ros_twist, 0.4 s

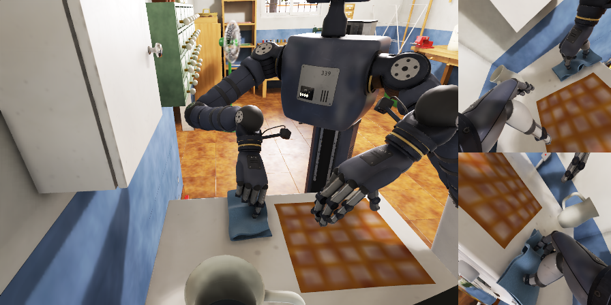R 493 35 870, 14 -11 -98, 60 80 -1, 38, tips 14 10 125, 15 82 126, 6 43 71, -10 40 63, -21 39 57. L 497 261 986, 4 -3 -100, -79 62 -5, 96, tips 15 12 123, 21 -106 124, 4 -106 125, -13 -107 122, -28 -104 102. Camera 923 362 1321, -64 -60 -48, -67 74 -2

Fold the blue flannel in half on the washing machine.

right_twist: {linear: {x: 0.000, y: 0.000, z: 0.000}, angular: {x: 0.00, y: 0.00, z: 0.00}}
right_gripper: {position: 0.018}
right_thumb: {thumb_x: -0.002, thumb_y: 0.011, thumb_z: -0.003}
right_index: {index_x: -0.002, index_y: -0.011, index_z: -0.004}
right_middle: {middle_x: 0.000, middle_y: 0.000, middle_z: -0.011}
right_ring: {ring_x: 0.000, ring_y: 0.000, ring_z: -0.011}
right_little: {little_x: 0.001, little_y: 0.000, little_z: -0.007}
left_twist: {linear: {x: 0.000, y: 0.000, z: 0.000}, angular: {x: 0.00, y: 0.00, z: 0.00}}
left_gripper: {position: 0.096}
left_thumb: {thumb_x: 0.000, thumb_y: 0.000, thumb_z: 0.000}
left_index: {index_x: 0.000, index_y: 0.000, index_z: 0.000}
left_middle: {middle_x: 0.000, middle_y: 0.000, middle_z: 0.000}
left_ring: {ring_x: 0.000, ring_y: 0.000, ring_z: 0.000}
left_little: {little_x: 0.000, little_y: 0.000, little_z: 0.000}
